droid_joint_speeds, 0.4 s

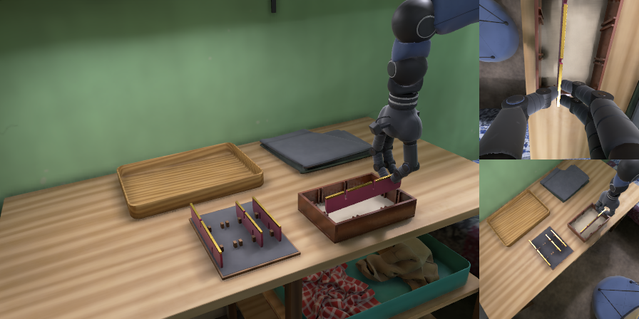R joints 108 28 -112 116 -72 4 166, 683 -86 107, 8 -3 -100, 98 18 7, 0, tips 0 -12 176, 15 10 178, -15 10 178. Torso joints 625. Camera -89 454 579, 89 -19 -43, -23 -97 -6

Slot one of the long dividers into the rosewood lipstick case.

[-0.06, 0.04, 0.00, 0.00, 0.06, -0.04, -0.03, 1.00, 0.000, 0.000, 0.000, 0.000, 0.000, 0.000, 0.000, 0.000, 0.000, 0.000]
